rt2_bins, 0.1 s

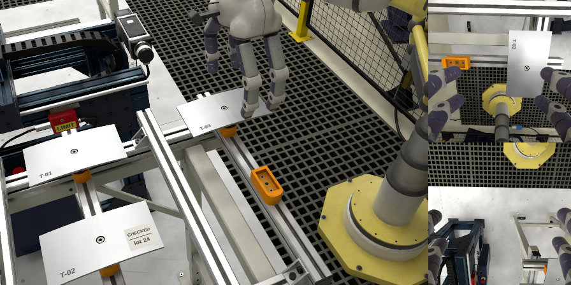R 576 12 236, 0 0 -100, -59 81 0, 202, tips 29 -117 235, 29 116 235, -29 116 235, -29 -116 235. L 651 483 198, -2 1 -100, 57 -82 -2, 142, tips 29 86 235, 29 -82 235, -29 -82 235, -29 82 235. Camera 578 1228 783, 12 -68 -72, -98 -18 1

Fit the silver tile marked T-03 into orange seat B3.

0 128 128 128 128 128 128 0 128 128 128 128 128 128 128 128 128 128 128 128 136 118 125 128 128 126 66 128 128 128 128 128 128 128 128 128 128 128 128
